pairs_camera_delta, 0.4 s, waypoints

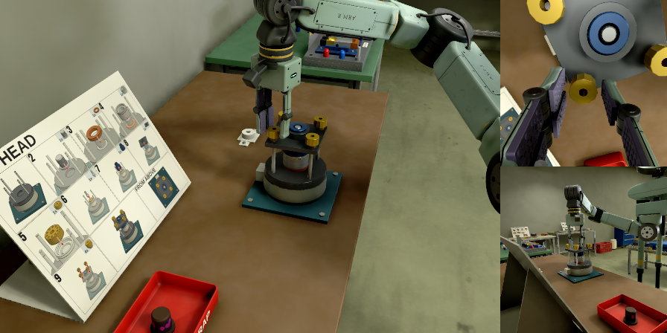R 50 -84 963, 1 84 55, 76 35 -55, 36. Base. Camera 643, -1 -84 -55

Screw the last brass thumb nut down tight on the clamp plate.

position x=+0 y=+0 z=+0 rotation rx=-0.5 ry=-42.5 rz=-27.8 | base forward=+0 left=+0 turn_left=+0.0
